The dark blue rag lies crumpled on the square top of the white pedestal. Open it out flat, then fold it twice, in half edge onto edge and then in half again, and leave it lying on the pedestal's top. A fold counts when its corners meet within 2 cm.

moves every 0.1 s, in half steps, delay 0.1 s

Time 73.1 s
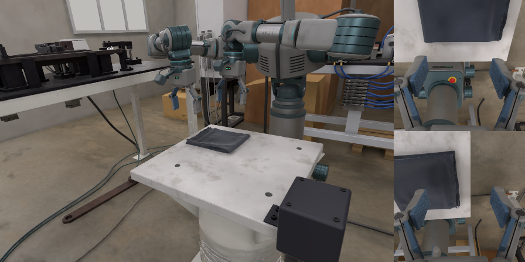C521 R489552437502600507422497562080e464503509 L529549444492600495422497562080e594503395

R497466521497532503500 L599478461501532493500
R497468523497532503500 L596480460503532492500e590500465
R497468523496532502500 L596478460503532492500
R497468521496532502500 L594478461501530493500
R498470519496528502500 L585480465501528493500
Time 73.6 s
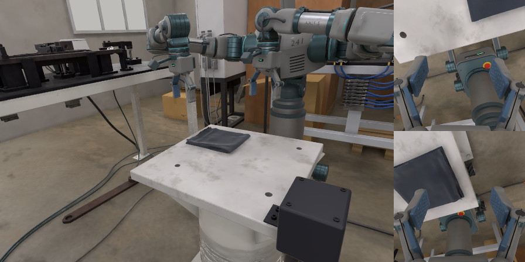C521 R488544443501600503444499583080e463498517 L555544433496600499444499583080e619502385

R498478514498520501500 L565486474501522493500
R498486510498514501500 L543490484502514495500
R498492505 L523494492501508497500
hold
R503496501 L503498501499500498500
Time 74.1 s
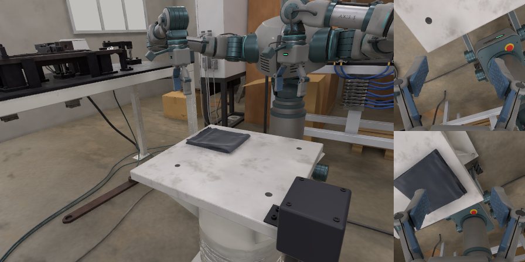C521 R487540446500600500459500591080e462497521 L570541427499600500459499591080e634503383

hold
hold
hold
hold
hold
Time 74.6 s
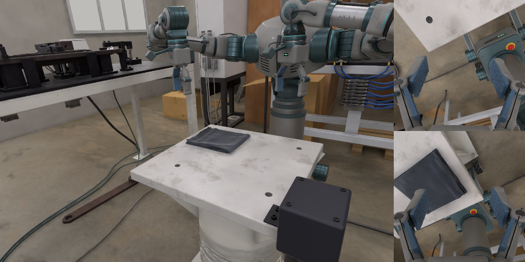C521 R487539446500600500459500591080e462497521 L570541427500600500459500591080e634503383

hold
hold
hold
hold
hold
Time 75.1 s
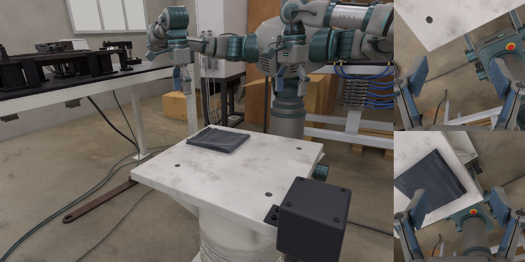C521 R487540446500600500459500591080e462497521 L570541427500600500459500591080e634503383

done
